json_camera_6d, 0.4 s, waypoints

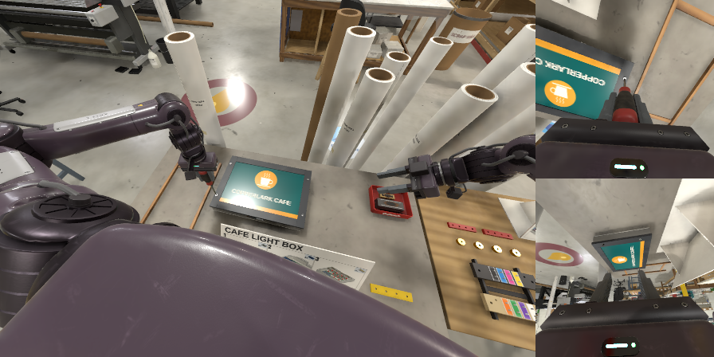R 351 13 547, -67 20 71, -31 80 -52, 47. L -227 -3 667, 0 53 84, -100 2 -2, 29. Base. Head 23 57. Camera 1644, 0 -54 -84
{"right": {"position": [0.351, 0.013, 0.547], "rotation": [0.670, 0.571, 0.474, -0.315, 0.797, -0.516], "gripper": 0.047}, "left": {"position": [-0.227, -0.003, 0.667], "rotation": [0.025, 0.845, -0.535, -1.000, 0.019, -0.017], "gripper": 0.029}, "base": [0.000, 0.000, 0.000], "head": [0.399, 0.999]}

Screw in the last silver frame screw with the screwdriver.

{"right": {"position": [0.351, 0.012, 0.548], "rotation": [0.670, 0.572, 0.473, -0.315, 0.796, -0.517], "gripper": 0.047}, "left": {"position": [-0.227, -0.003, 0.671], "rotation": [-0.368, 0.784, -0.500, -0.930, -0.310, 0.197], "gripper": 0.000}, "base": [0.000, 0.000, 0.000], "head": [0.399, 0.999]}
